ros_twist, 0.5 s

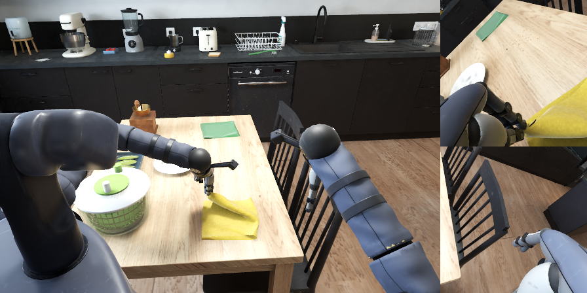R 584 -153 1023, 0 0 -100, 100 0 0, 96, tips 15 -12 123, 24 105 124, 6 106 125, -10 40 66, -21 39 60. L 591 244 833, 0 1 -100, -78 -63 -1, 0, tips 14 -41 125, 24 -50 126, 5 -47 126, -10 -43 56, -22 -41 51. Camera -8 -354 1488, 65 58 -49, 66 -75 -1

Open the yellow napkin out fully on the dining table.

right_twist: {linear: {x: 0.000, y: 0.000, z: 0.000}, angular: {x: 0.00, y: 0.00, z: 0.00}}
right_gripper: {position: 0.096}
right_thumb: {thumb_x: 0.000, thumb_y: 0.000, thumb_z: 0.000}
right_index: {index_x: 0.000, index_y: 0.000, index_z: 0.000}
right_middle: {middle_x: 0.000, middle_y: 0.000, middle_z: 0.000}
right_ring: {ring_x: 0.000, ring_y: 0.000, ring_z: 0.000}
right_little: {little_x: 0.000, little_y: 0.000, little_z: 0.000}
left_twist: {linear: {x: 0.012, y: -0.065, z: 0.134}, angular: {x: 0.00, y: 0.00, z: 0.00}}
left_gripper: {position: 0.000}
left_thumb: {thumb_x: 0.000, thumb_y: 0.000, thumb_z: 0.000}
left_index: {index_x: 0.000, index_y: 0.000, index_z: 0.000}
left_middle: {middle_x: 0.000, middle_y: 0.000, middle_z: 0.000}
left_ring: {ring_x: 0.000, ring_y: 0.000, ring_z: 0.000}
left_little: {little_x: 0.000, little_y: 0.000, little_z: 0.000}
